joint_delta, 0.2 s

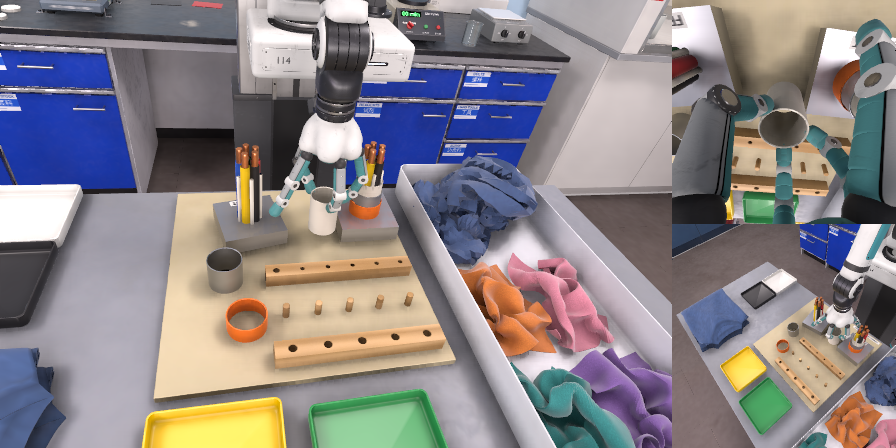R joints 0 19 139 0 22 -43, 404 -1 113, 0 0 -100, 73 68 0, 46, tips 0 -30 146, 94 -30 143, 18 25 146, -19 26 146, -95 -31 143. Torso joints 756. Camera 995 -156 548, -74 23 -63, 21 97 11

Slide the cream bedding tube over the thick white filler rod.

R504449503501549496485t500508497i497501502m496494497r504495498l496498497
